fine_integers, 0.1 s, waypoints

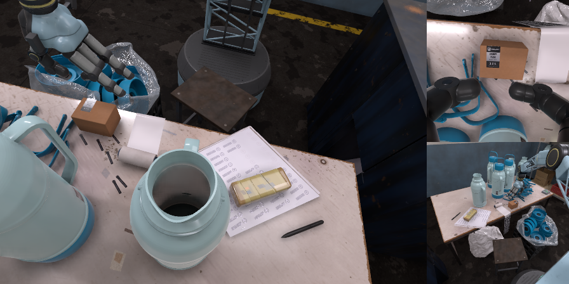R 857 -333 783, 1 1 -100, -3 100 1, 32, tips 0 -32 159, 30 123 159, 0 23 159, -30 123 159. Camera 1231 33 1237, -52 0 -85, -19 97 12
85652,-33301,78295,-414,31351,86,3226,0,-3232,15920,3034,12293,15860,0,2324,15864,-3034,12273,15877

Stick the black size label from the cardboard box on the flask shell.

85419,-34113,75140,-381,31349,14,3169,0,-2840,15768,3034,12583,15618,0,2591,15949,-3034,12478,15597
